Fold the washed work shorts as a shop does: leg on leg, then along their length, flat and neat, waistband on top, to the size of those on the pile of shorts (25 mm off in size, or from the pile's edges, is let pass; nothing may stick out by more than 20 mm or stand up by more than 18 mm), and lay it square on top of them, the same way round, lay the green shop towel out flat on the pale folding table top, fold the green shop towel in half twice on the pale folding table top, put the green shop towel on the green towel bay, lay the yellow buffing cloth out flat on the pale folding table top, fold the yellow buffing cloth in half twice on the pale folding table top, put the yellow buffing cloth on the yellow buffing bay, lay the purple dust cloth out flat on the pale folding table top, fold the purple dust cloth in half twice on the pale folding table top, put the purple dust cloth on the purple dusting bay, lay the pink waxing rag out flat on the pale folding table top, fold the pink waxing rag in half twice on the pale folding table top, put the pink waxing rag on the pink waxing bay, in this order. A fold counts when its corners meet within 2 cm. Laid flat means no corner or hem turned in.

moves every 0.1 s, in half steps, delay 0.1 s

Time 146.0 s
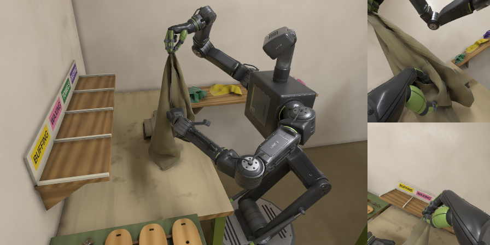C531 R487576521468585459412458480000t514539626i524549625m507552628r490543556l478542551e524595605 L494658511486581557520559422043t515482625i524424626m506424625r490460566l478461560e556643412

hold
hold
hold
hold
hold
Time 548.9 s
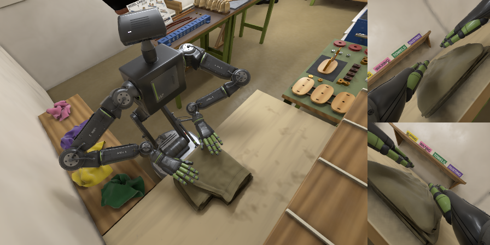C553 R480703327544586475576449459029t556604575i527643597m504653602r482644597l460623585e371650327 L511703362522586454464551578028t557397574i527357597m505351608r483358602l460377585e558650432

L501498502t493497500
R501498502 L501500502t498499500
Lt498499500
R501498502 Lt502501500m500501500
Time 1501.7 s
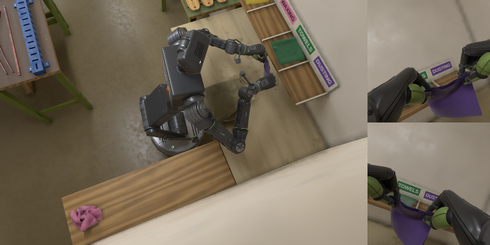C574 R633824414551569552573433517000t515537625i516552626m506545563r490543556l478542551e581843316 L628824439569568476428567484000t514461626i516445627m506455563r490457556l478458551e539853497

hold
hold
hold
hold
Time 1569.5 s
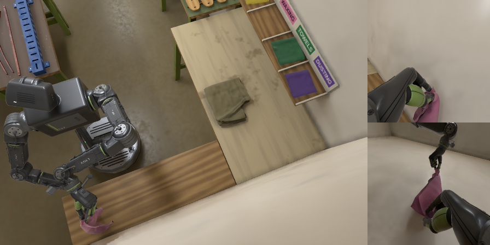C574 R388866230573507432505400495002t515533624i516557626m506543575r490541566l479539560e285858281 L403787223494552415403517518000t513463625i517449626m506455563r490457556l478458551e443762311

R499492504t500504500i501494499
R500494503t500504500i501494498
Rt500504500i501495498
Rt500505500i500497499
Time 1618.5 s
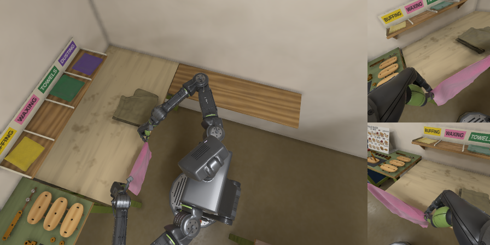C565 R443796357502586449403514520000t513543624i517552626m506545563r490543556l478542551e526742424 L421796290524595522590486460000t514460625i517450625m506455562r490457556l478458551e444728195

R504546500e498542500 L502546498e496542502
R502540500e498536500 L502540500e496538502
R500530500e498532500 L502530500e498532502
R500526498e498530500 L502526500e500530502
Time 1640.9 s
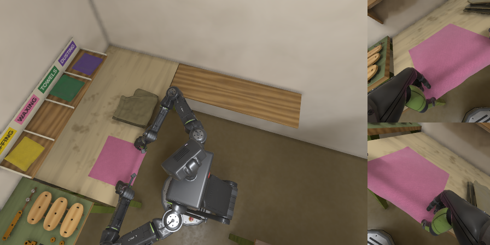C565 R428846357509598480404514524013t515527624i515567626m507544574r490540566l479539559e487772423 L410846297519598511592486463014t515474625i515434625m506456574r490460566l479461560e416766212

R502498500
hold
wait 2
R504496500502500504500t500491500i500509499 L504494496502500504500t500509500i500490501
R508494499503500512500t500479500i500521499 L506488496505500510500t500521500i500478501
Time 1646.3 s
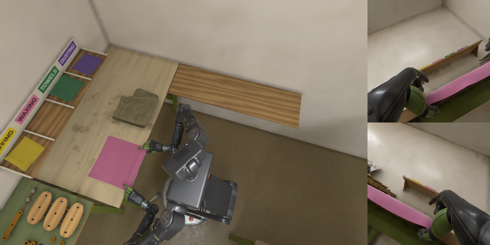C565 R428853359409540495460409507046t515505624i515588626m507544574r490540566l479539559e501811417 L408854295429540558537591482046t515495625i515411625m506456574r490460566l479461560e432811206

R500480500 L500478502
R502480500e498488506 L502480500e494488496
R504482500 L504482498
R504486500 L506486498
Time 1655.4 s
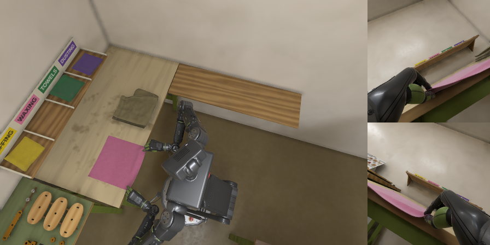C565 R431852358415552494448415509000t509540624i518550625m507545562r490543556l478542551e504807420 L410852294434552555547585477000t515461626i517445627m507455563r490457556l478458551e432807202

hold
hold
hold
hold
hold
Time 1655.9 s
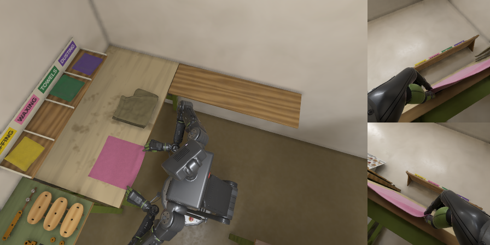C565 R431852358415552494448415509000t509540624i518550625m507545562r490543556l478542551e504807420 L410852294434552555547585477000t515461626i517445627m507455563r490457556l478458551e432807202

hold
hold
hold
hold
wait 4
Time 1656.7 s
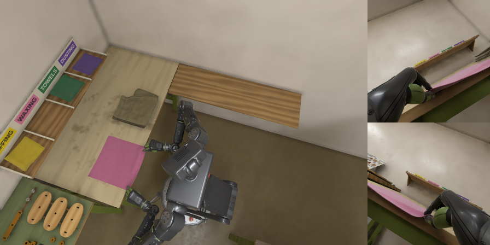C565 R431852358415552494448415509000t509540624i518550625m507545562r490543556l478542551e504807420 L410852294434552555547585477000t515461626i517445627m507455563r490457556l478458551e432807202

hold
hold
hold
hold
hold
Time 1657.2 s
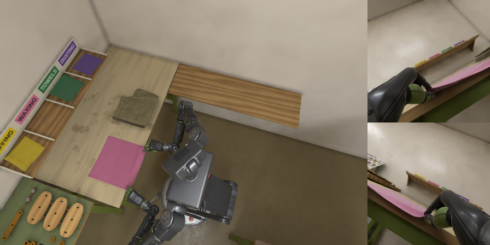C565 R431852358415552494448415509000t509540624i518550625m507545562r490543556l478542551e504807420 L410852294434552555547585477000t515461626i517445627m507455563r490457556l478458551e432807202

hold
hold
hold
hold
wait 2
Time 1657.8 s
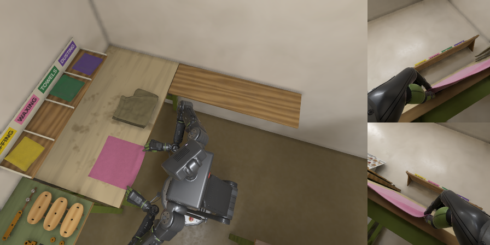C565 R431852358415552494448415509000t509540624i518550625m507545562r490543556l478542551e504807420 L410852294434552555547585477000t515461626i517445627m507455563r490457556l478458551e432807202

hold
hold
hold
hold
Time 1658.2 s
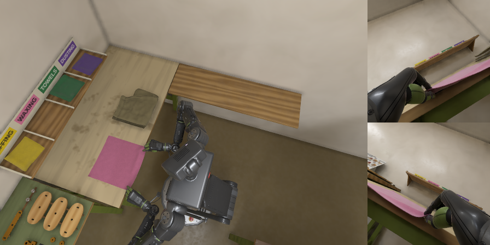C565 R431852358415552494448415509000t509540624i518550625m507545562r490543556l478542551e504807420 L410852294434552555547585477000t515461626i517445627m507455563r490457556l478458551e432807202

hold
hold
hold
hold
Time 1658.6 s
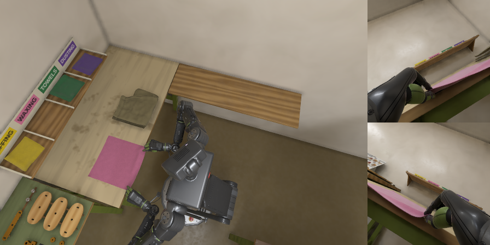C565 R431852358415552494448415509000t509540624i518550625m507545562r490543556l478542551e504807420 L410852294434552555547585477000t515461626i517445627m507455563r490457556l478458551e432807202

hold
R500496500500502494500 L500496500498500494500
R500494500499504488500e496488506 L500494500495498488500
R500490500497504484500 L500488502493496484500e494482496
R498488502497504480500 L498486502491494483500
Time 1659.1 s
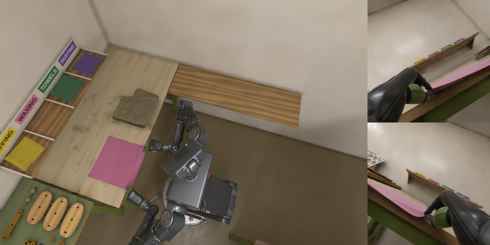C565 R431852358418556495443418511000t509540624i518550625m507545562r490543556l478542551e504806420 L410852294437557553552582475000t515461626i517445627m507455563r490457556l478458551e432806201

R496484502496506476500 L496482504489494479500
R498482500496506474500 L496480504488494475500
R498476498494506472500 L496478502488494475500
R496474498494506472500 L496478502488494475500
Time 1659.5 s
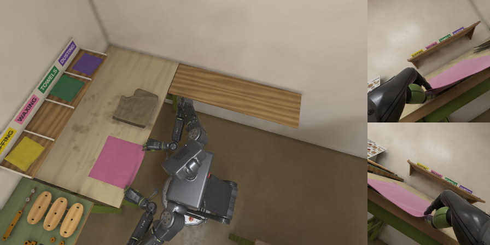C565 R431849359429570496430430516000t509540624i518550625m507545562r490543556l478542551e504801422 L410849294445571545566569472000t515461626i517445626m507455563r490457556l478458551e431801200

R494472498496506472500 L492476503488494475500e482470501
R494472500496506472500e480468507 L490474505488494475500
R492472503494506472500 L492476505488494475500
R490472503494506472500 L492472503488494475500
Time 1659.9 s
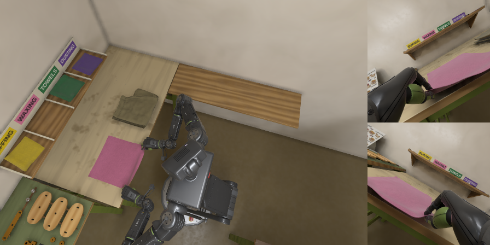C565 R430844358445583495418447521000t509540624i518550625m507545562r490543556l478542551e502796424 L408844295458583536579553470000t515461626i517446626m507455563r490457556l478458551e428795200

R490472503494506472500 L492472503488494475500
R488466505494508472500 L490466503490494473500
R488464505492508472500 L488462505490494473500
R486464505490506473500 L488460503490494473500
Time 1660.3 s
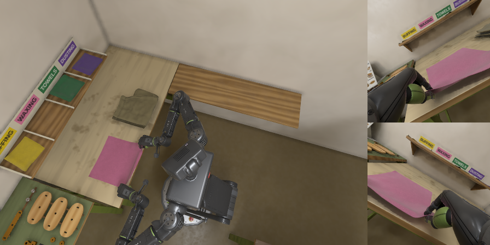C565 R428838359462592494410466528000t509540624i518550625m507545562r490543556l478542551e498788425 L407839295474592528589534470000t515461626i517446626m507455563r490457556l478458551e424787201

R488462505490506473500e480450501 L488460505492494474500
R490458503492506472500 L486458505492494472500e485448513
R490458503492506472500 L486462503490494473500
R488462505490506473500 L488462503490494473500
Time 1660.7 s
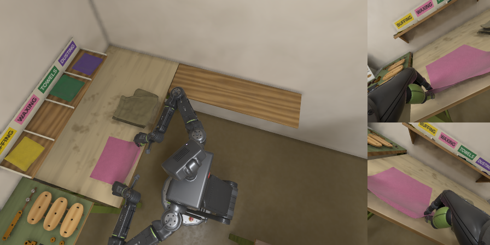C565 R425830360481598488407486534000t509540624i518550625m507545562r490543556l478542551e493778425 L404830296492597521595514473000t515461626i517446626m507455563r490457556l478458551e421778203

R488468505490504473500 L488470505492496472500
R486470503490502475500 L486470507494496472500
R486470503490502475500 L488470505494496472500
R486472505488502473500 L490470503492498472500
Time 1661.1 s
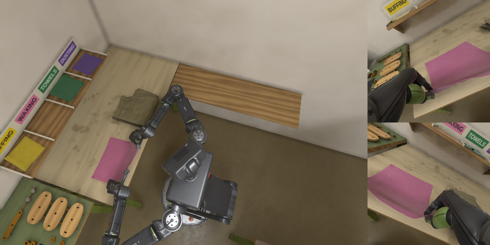C565 R423824361500598481407507536000t509540624i518550625m507545562r490543556l478542551e490771424 L402824297511598516597493476000t515461626i517446626m507455563r490457556l478458551e419770206

R486472505488502473500 L490470503492498472500
R488472505490502475500 L492470503494498472500
R490472505490504475500 L492472501494498472500
R490472505490504475500e477480487 L490476499494498472500
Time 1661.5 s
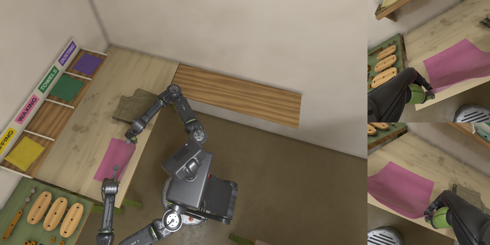C565 R420817362521594472412531537000t509540624i518550625m507545562r490543556l478542551e485766422 L400817298534594510593469479000t515462626i517446626m507455563r490457556l478458551e417765211

R490474503490502475500 L490478501494498474500
R494480500491500479500 L490480503494498476500
R498488500493500482500 L494486502495498482500
R498490502495502488500 L496488502497498488500
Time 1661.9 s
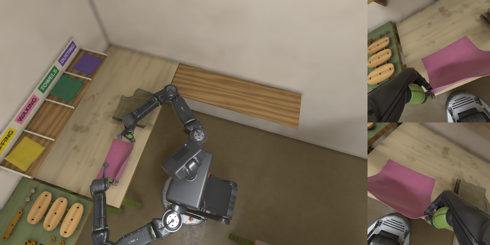C565 R419813362535587466418546535000t509540624i518550625m507545562r490543556l478542551e482764420 L398813298549587508586453481000t515462626i517446626m507455563r490457556l478458551e415763214

R500492502498502494500 L500492500
L502496500500500498500
L502498498
R502500498500500500500
hold
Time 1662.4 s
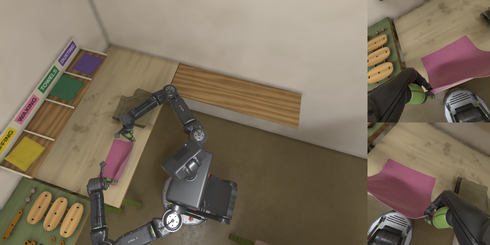C565 R419812362538585464421550535000t509540624i518550625m507545562r490543556l478542551e481763419 L398812298552585507585450482000t515462626i517446626m507455563r490457556l478458551e414763216

hold
hold
hold
hold
R502498500 L502498500
hold
hold
hold
hold
R502498500
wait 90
R498506500 L500506500500500498500
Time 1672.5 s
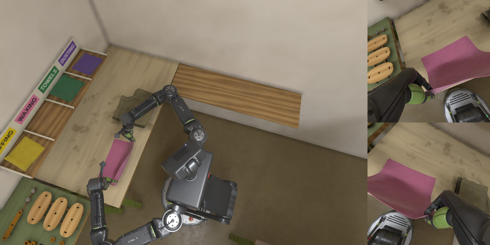C565 R419812362538585464421550535000t509540624i518550625m507545562r490543556l478542551e480764419 L398812298552585507585450482000t515462626i517446626m507455563r490457556l478458551e414763216

R494514502500500498500 L498516502
R490522501 L494526502498500498500
R484528501498500498500 L488532503498500498500
R478532503498500498500 L484536503
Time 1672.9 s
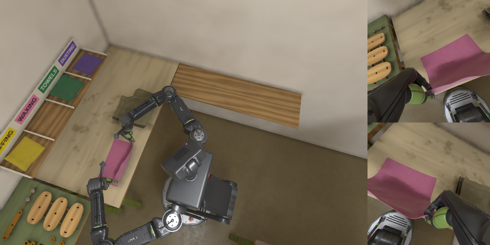C565 R416817363539584464422551534000t509541624i518550625m507545562r490543556l478542551e479766418 L396818299554584506584448483000t515462626i517446626m507455563r490457556l478458551e414765217

R474534504500500498500 L480534503500500498500
R474534504500500498500 L480534503500500496500
R474532506498500496500 L478530503500500496500e493508518
R472532508 L476528506500500496500
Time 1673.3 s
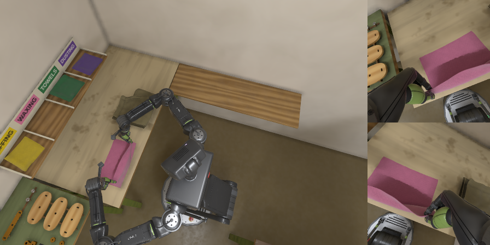C565 R410825364542583463423554534000t509541624i518550625m507545562r490543556l478542551e474770416 L391826300556583506582446483000t514461626i517446626m507455563r490457556l478458551e412769220

R469528510498502496500 L474522508500500498500
R467526510e473508480 L472524508498500496500
R467522510500500496500 L470522508498500496500
R467522512500500496500 L468524508500498496500
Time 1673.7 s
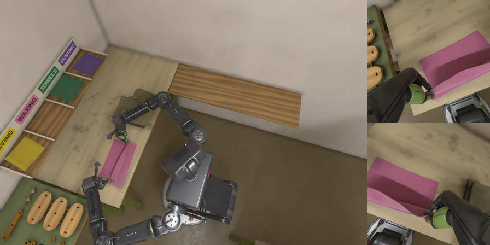C565 R404830366544581462424556534000t509541624i518550625m507545562r490543556l478542551e471772413 L386830302558581505581443483000t514461626i517446626m507455563r490457556l478458551e411771224

R467522512498500498500 L467522510500498496500
R465526512498500498500 L469524512
R465528512 L469524514500500498500
R467528510500500498500 L469526512500500498500
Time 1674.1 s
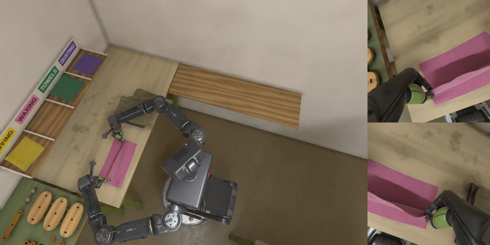C565 R396836368546579460426559532000t509541624i518550625m507545562r490543556l478542551e465775408 L379836304561579505579441484000t514461626i517446626m507455563r490457556l478458551e409774231

R469526510500500496500 L469526512500500498500e495510542
R470522508 L471524510500500498500
R474518508 L472518508
R480516507500500500500 L478516505500500498500
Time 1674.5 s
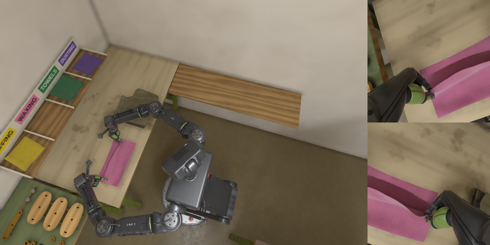C565 R388842371548578460428561532000t509541624i518550625m507545562r490543556l478542551e458779399 L371842307563578505577439484000t514461626i517446626m507455563r490457556l478458551e408778241

R484510505 L486512503
R492506503500500500500 L494506500t502482495
hold
hold
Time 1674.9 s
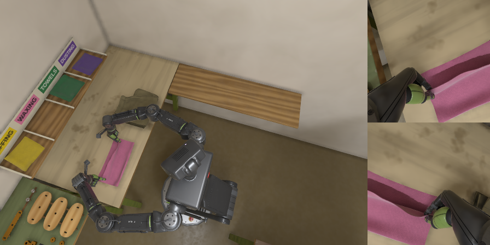C565 R385844372549578460428562532000t509541624i518550625m507545562r490543556l478542551e456780396 L368844307563577505577438484000t514461626i517446626m507455563r490457556l478458551e408779244

hold
hold
hold
hold
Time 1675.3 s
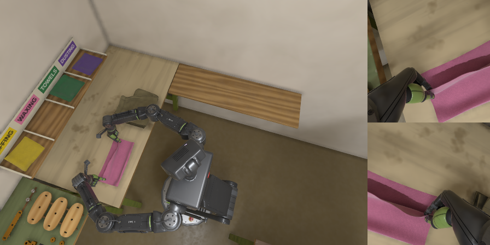C565 R386844372548578460428561532000t509541624i518550625m507545562r490543556l478542551e456780396 L368844307563577505577438484000t514461626i517446626m507455563r490457556l478458551e408779244

R504496498
hold
R502496500
hold
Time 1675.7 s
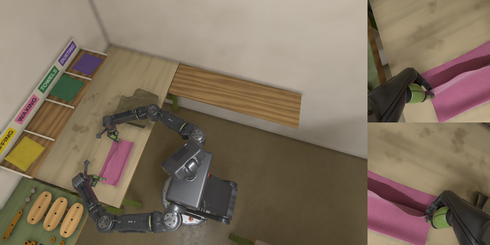C565 R386844372548578460428561532000t509541624i518550625m507545562r490543556l478542551e456780396 L368844307563577505577438484000t514461626i517446626m507455563r490457556l478458551e408779244

hold
hold
hold
hold
hold
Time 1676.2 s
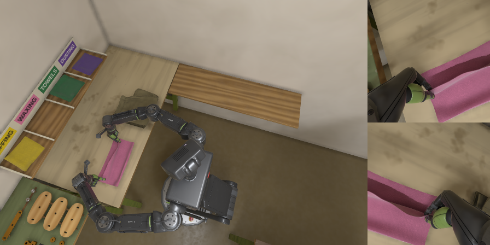C565 R386844372548578460428561532000t509541624i518550625m507545562r490543556l478542551e456780396 L368844307563577505577438484000t514461626i517446626m507455563r490457556l478458551e408779244

hold
hold
hold
hold
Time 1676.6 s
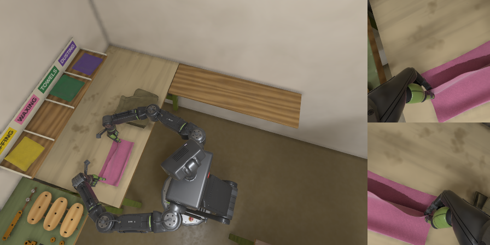C565 R386844372548578460428561532000t509541624i518550625m507545562r490543556l478542551e456780396 L368844307563577505577438484000t514461626i517446626m507455563r490457556l478458551e408779244

hold
hold
hold
hold
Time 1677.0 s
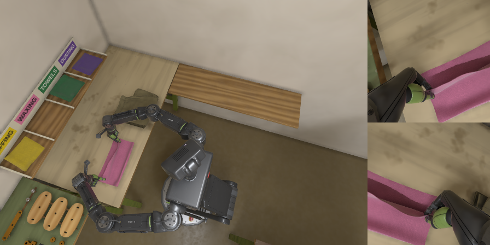C565 R386844372548578460428561532000t509541624i518550625m507545562r490543556l478542551e456780396 L368844307563577505577438484000t514461626i517446626m507455563r490457556l478458551e408779244

hold
hold
hold
hold
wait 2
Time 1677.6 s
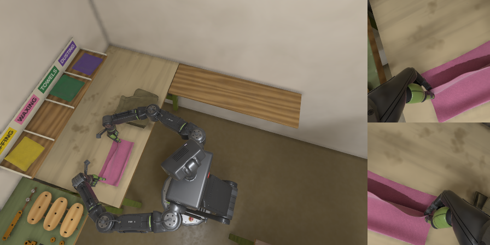C565 R386844372548578460428561532000t509541624i518550625m507545562r490543556l478542551e456780396 L368844307563577505577438484000t514461626i517446626m507455563r490457556l478458551e408779244

hold
hold
hold
hold
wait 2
